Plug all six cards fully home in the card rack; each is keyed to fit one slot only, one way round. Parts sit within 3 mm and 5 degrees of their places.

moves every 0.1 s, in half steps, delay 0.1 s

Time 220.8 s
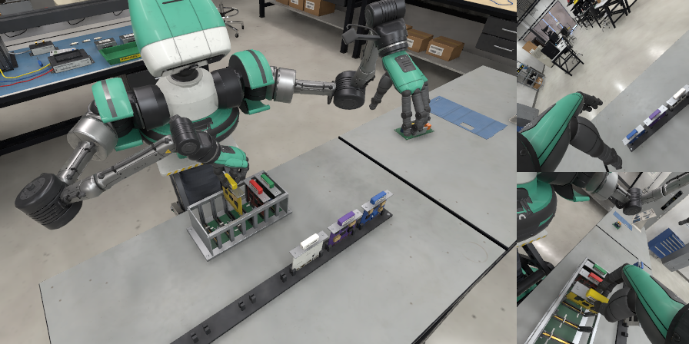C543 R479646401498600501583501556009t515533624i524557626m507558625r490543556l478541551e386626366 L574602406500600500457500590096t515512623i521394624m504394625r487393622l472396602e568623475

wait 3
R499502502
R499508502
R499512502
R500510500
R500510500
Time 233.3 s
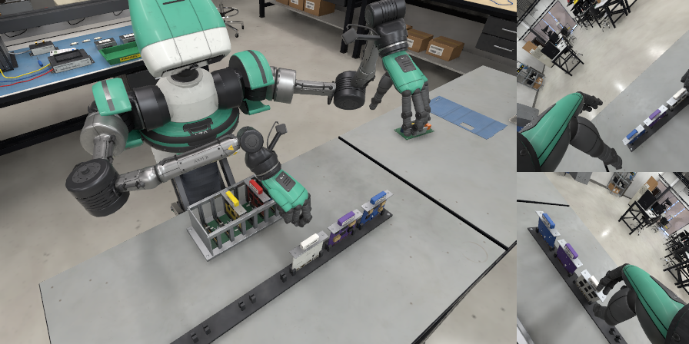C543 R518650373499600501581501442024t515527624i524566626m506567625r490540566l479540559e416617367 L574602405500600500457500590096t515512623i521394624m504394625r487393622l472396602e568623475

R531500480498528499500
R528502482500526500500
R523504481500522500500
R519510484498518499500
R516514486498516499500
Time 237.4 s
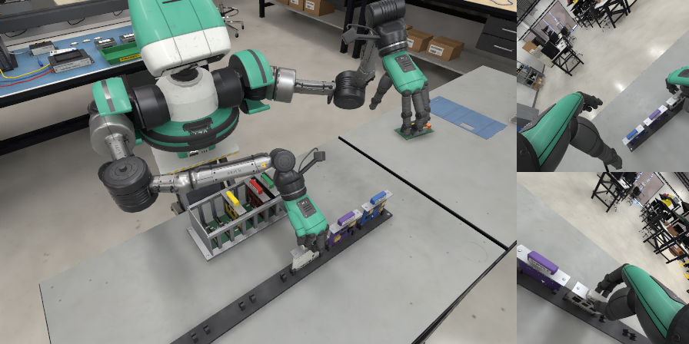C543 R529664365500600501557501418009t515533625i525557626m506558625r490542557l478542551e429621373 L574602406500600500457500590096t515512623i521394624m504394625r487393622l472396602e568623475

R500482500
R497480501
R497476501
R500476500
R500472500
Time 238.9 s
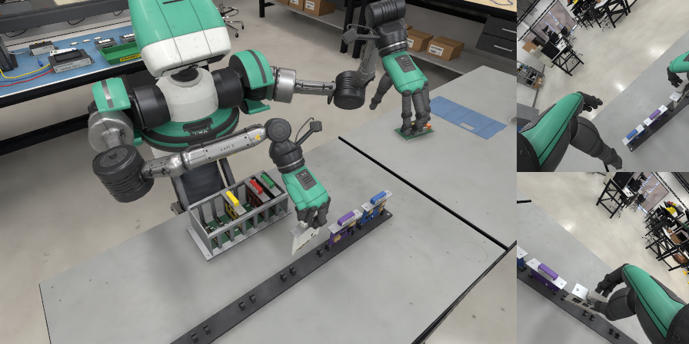C543 R527644369500600500564500424009t514534625i525557626m506558625r490543556l478542551e428612372 L574602405500600500457500590096t515512623i521394624m504394625r487393622l472396602e568623475

R476468520500474500500
R471472517500472500500t503516495i498490496
R466474517500470500500
R460476515502468501500
R456476518502466501500
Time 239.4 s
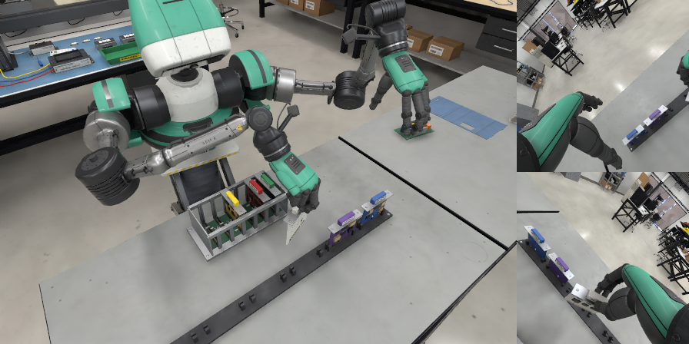C543 R521638373500600500579500438009t514534625i525557626m506558625r490543556l478542551e420612369 L574602406500600500457500590096t515512623i521394624m504394625r487393622l472396602e568623475

R452478517500464500500e447502486
R448482515500462500500
R447484514500462500500
R445490513502462501500
R443494512502462501500
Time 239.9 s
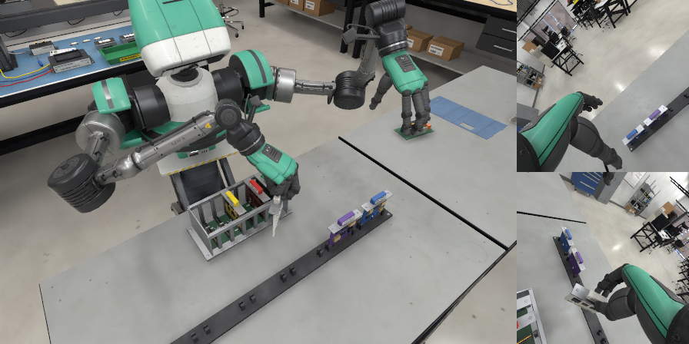C543 R508632377500600499595500468009t514533625i525556626m506558625r490543556l478542551e407613366 L574602406500600500457500590096t515512623i521394624m504394625r487393622l472396602e568623475

R443500512502462501500
R443500512502462501500
R442498511502462501500
R442498511502462501500t504516495i497491497
R442500514501462503500
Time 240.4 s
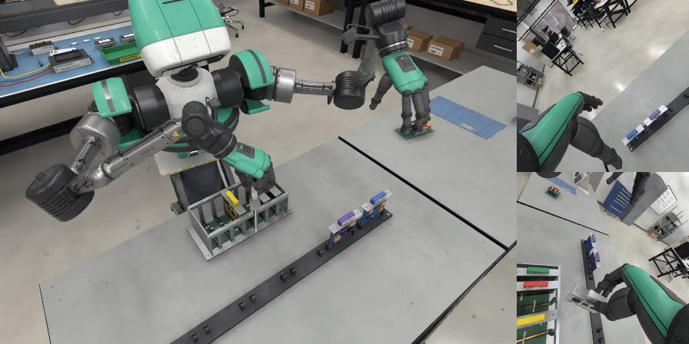C543 R494631380500600500600500501009t514533625i525556626m506558625r490543556l478542551e395619365 L574602405500600500457500590096t515512623i521394624m504394625r487393622l472396602e568623475

R445500513501464503500
R446498511500466500500
R447500510502468501500e464510506
R448500512502470501500e465506507
R450500512502472501500
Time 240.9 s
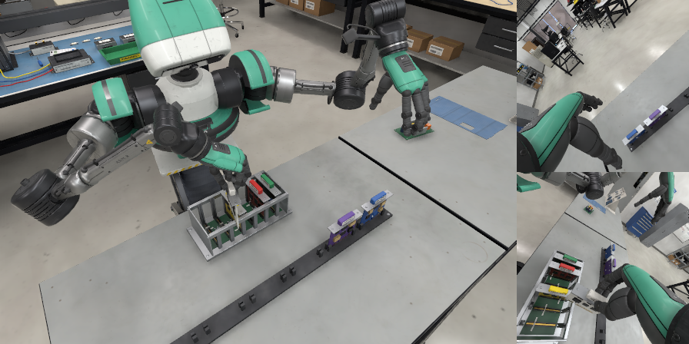C543 R480631383500600499595500532009t515534625i524557626m506558625r490543556l478542551e384623366 L574602405500600500457500590096t515512623i521394624m504394625r487393622l472396602e568623475

R453498511502476501500
R458498511501478503500
R462498512499480502500
R469502512500484500500
R472508511502488501500
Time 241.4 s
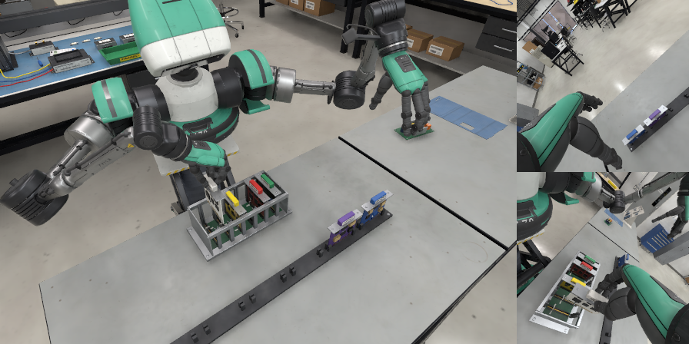C543 R468631386500600499586500551009t515534625i524557626m506558625r490543556l478542551e377625367 L574602405500600500457500590096t515512623i521394624m504394625r487393622l472396602e568623475

R479514511502492501500
R484518511502494501500
R489520510
R492518509
R496518507
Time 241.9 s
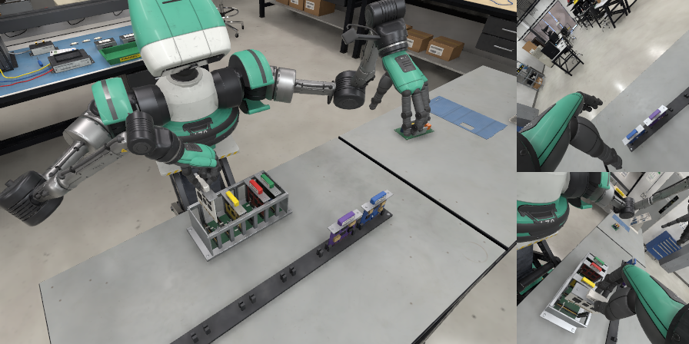C543 R463635389500600500582500557009t515534625i524557626m506558625r490543556l478542551e373627369 L574602405500600500457500590096t515512623i521394624m504394625r487393622l472396602e568623475

R498516503
R499512502
R499508502
hold
hold
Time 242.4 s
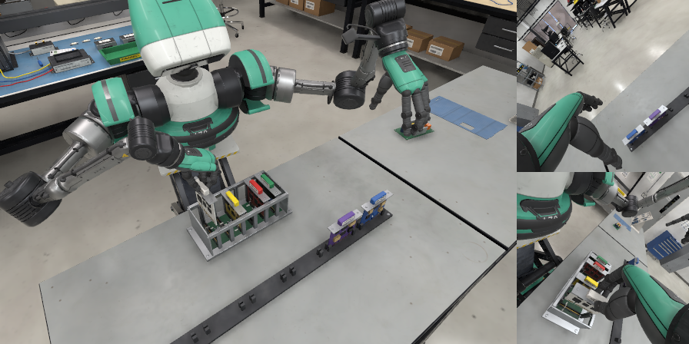C543 R463639390500600500582500557009t515534625i524557626m506558625r490543556l478542551e371629370 L574602405500600500457500590096t515512623i521394624m504394625r487393622l472396602e568623475

hold
R500500500
R500500500500502500500
R500502500
R500504500501504498500
R498506499503504499500
R498504499503504499500
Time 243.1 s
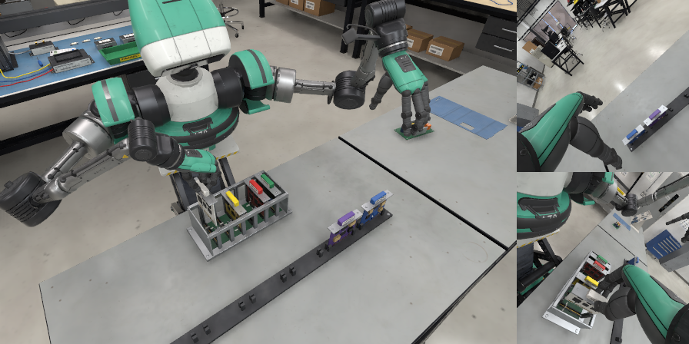C543 R463640390500600501583500556009t515534625i524557626m506558625r490543556l478542551e370629370 L574602406500600500457500590096t515512623i521394624m504394625r487393622l472396602e568623475

R498502499
R500504500
R500508500
R500510500
R500510500
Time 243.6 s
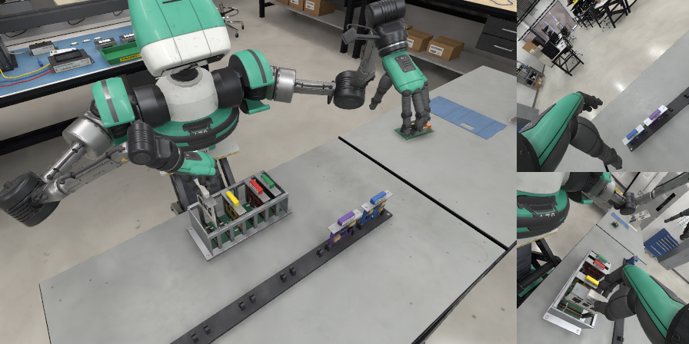C543 R463641390500600502584499554009t515534625i524557626m506558625r490543556l478542551e369630371 L574602406500600500457500590096t515512623i521394624m504394625r487393622l472396602e568623475

R500510500
R502510501
R502508501
R502508501
R500510500
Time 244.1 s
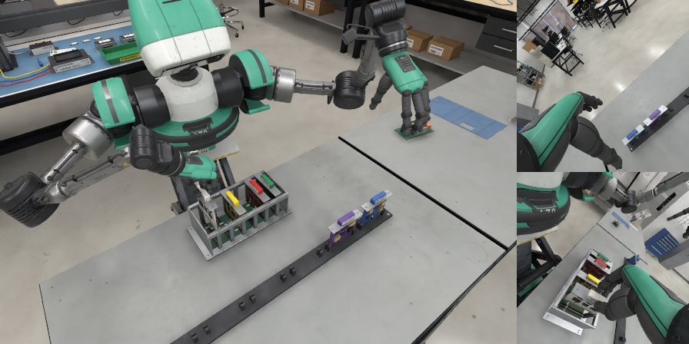C543 R463644390500600502584499554009t515534625i524557626m506558625r490543556l478542551e369631371 L574602406500600500457500590096t515512623i521394624m504394625r487393622l472396602e568623475

R500508500
hold
hold
hold
R500502500
R500506500
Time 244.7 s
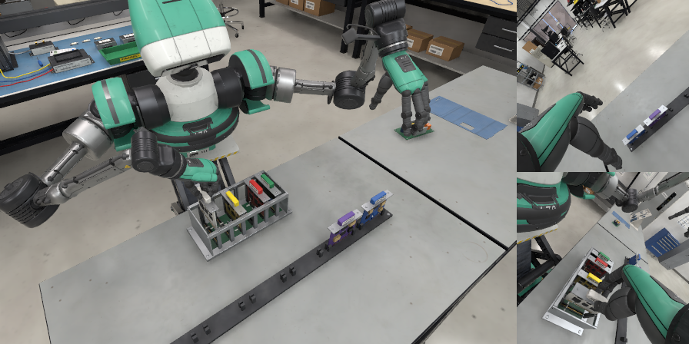C543 R463646390500600502584499554009t515534625i524557626m506558625r490543556l478542551e368632371 L574602406500600500457500590096t515512623i521394624m504394625r487393622l472396602e568623475

R497510501
R498510499
R498510499
R498510499
R497510501
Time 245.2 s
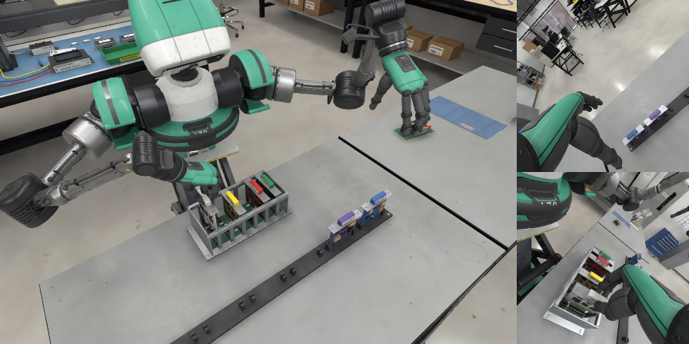C543 R463648389500600502584499554009t515534625i524557626m506558625r490543556l478542551e368633372 L574602406500600500457500590096t515512623i521394624m504394625r487393622l472396602e568623475

R499510502
R499510502
R500510500
R500510500e494496501
R500510500
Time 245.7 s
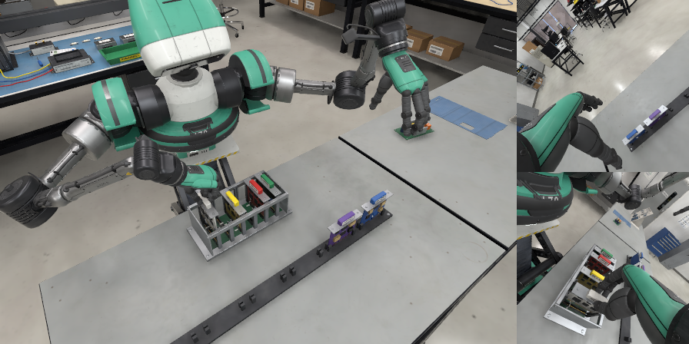C543 R463651389500600502584499554009t515534625i524557626m506558625r490543556l478542551e366634373 L574602406500600500457500590096t515512623i521394624m504394625r487393622l472396602e568623475

R500508500
R500510500
R500510500
R500512500
R500512500
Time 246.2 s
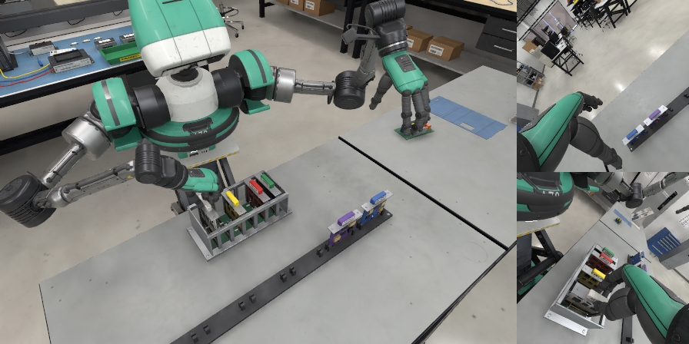C543 R463653389500600502584499554009t515534625i524557626m506558625r490543556l478542551e366634373 L574602406500600500457500590096t515512623i521394624m504394625r487393622l472396602e568623475

R500512500
R500512500t502516495i498490496m500495498
R498514499
R498516499
R498516499
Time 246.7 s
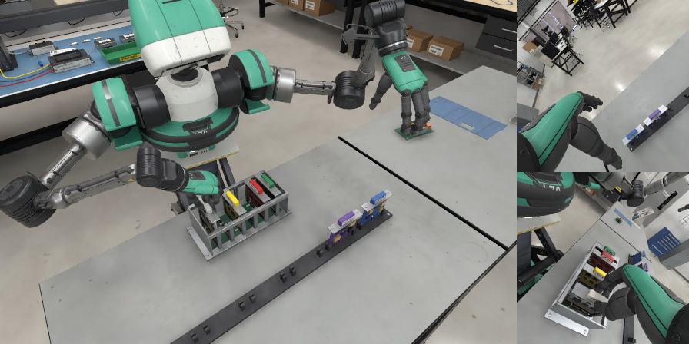C543 R463656390500600502584499554009t514534625i524557626m506558625r490543556l478542551e365634373 L574602406500600500457500590096t515512623i521394624m504394625r487393622l472396602e568623475

R501516498
R501516498
R500516500
R500516500
R500514500
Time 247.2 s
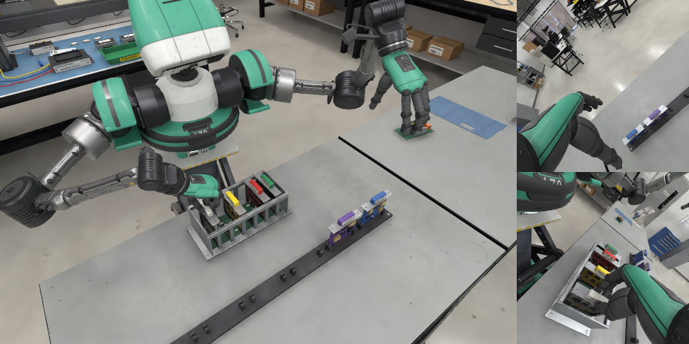C543 R463659390500600502584499554009t514534625i524557626m506558625r490543556l478542551e364636374 L574602406500600500457500590096t515512623i521394624m504394625r487393622l472396602e568623475

hold
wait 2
Rt504525490i497486494m499491496r500500501l501499500
Rt505536483i496480491m499485493
Rt506538481i495479490m499484492
Rr499501499
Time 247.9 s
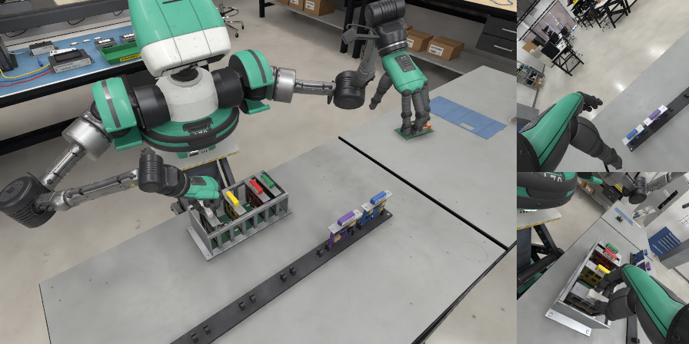C543 R463660389501600502584499554008t516534625i529556625m506557625r490542557l479541551e364636374 L574602406500600500457500590096t515512623i521394624m504394625r487393622l472396602e568623475

R496504502t504538481
R499506502i493479490l500501500
R500510500
R500512500
R499512497
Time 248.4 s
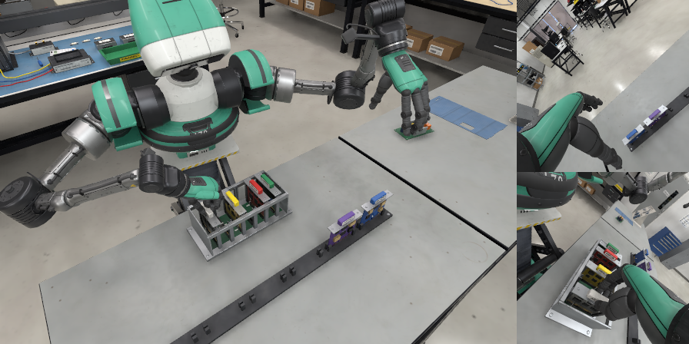C543 R463660390500600502584499554008t514535624i522557626m506558625r489543556l478542551e364636374 L574602406500600500457500590096t515512623i521394624m504394625r487393622l472396602e568623475

R501512498
R501512498
R501512498
R501514498
R501516498
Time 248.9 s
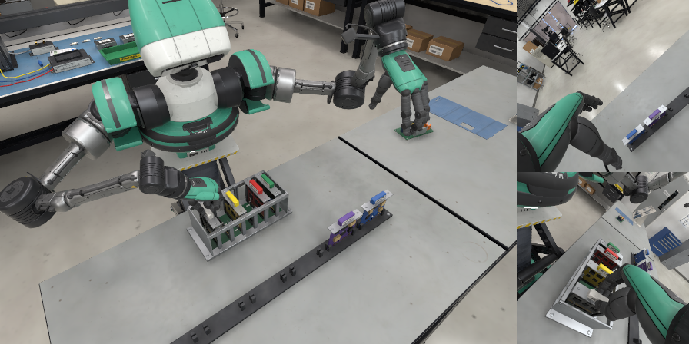C543 R463661390501600502584499554008t513535624i521557626m506558625r489543556l478542551e364637375 L574602406500600500457500590096t515512623i521394624m504394625r487393622l472396602e568623475

R499516497
R499518497
hold
R499514497
R499516497
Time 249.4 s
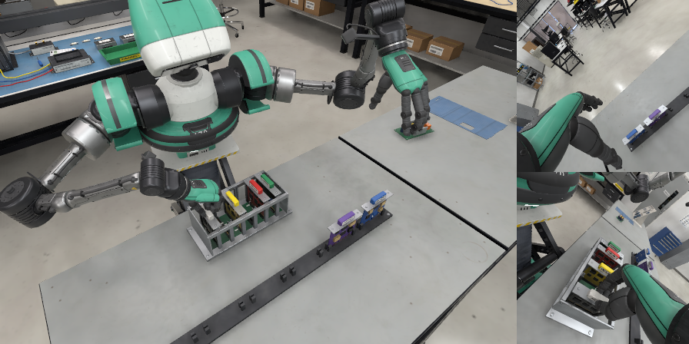C543 R463663390501600502584498554007t513535624i521557626m506558625r489543556l478542551e363637375 L574602406500600500457500590096t515512623i521394624m504394625r487393622l472396602e568623475

R501518498
Ri498480491m499483491
R499518497
hold
hold
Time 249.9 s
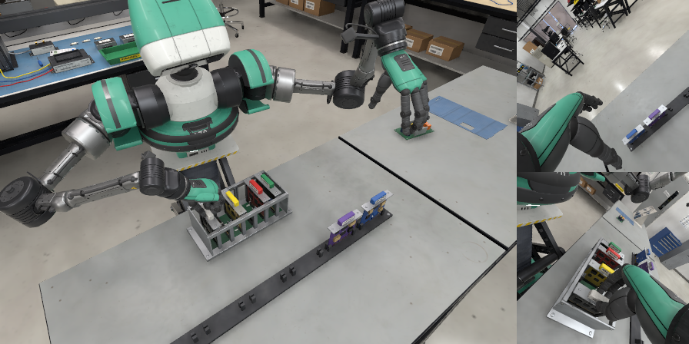C543 R462663390501600502584498555007t511535624i519557625m500557624r489543556l478542551e363637375 L573602406500600500457500590096t515512623i521394624m504394625r487393622l472396602e568623475

hold
R503516492
R503514492
R503510492
R503504492
R503500492
R503498492
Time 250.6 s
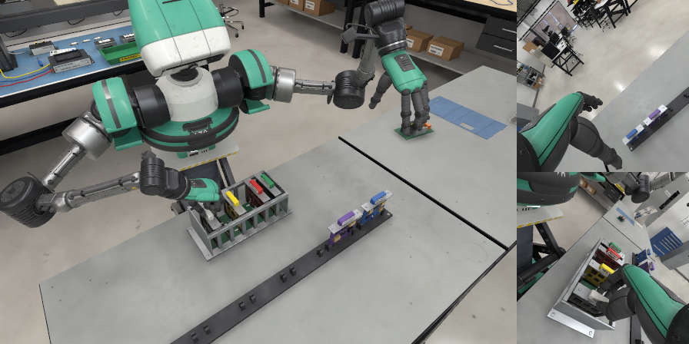C543 R462663390500600502583499555008t511535624i519557625m500557625r489543556l478542551e364637375 L574602406500600500457500590096t515512623i521394624m504394625r487393622l472396602e568623475

R503496492
hold
hold
R501500498500500500500
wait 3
R500500500500500500500
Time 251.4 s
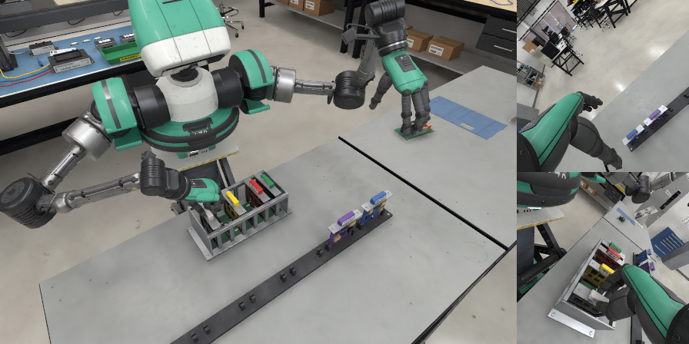C543 R462663390499600503583499555008t511535624i519557625m500557625r489543556l478542551e364637375 L574602406500600500457500590096t515512623i521394624m504394625r487393622l472396602e568623475

hold
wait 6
R500500500500500500500t507531487i501483493m505485492
Rt502512497i501494498m502495498
Rt500499500i499500500m498500500
Rt499499500i499501500m496501500
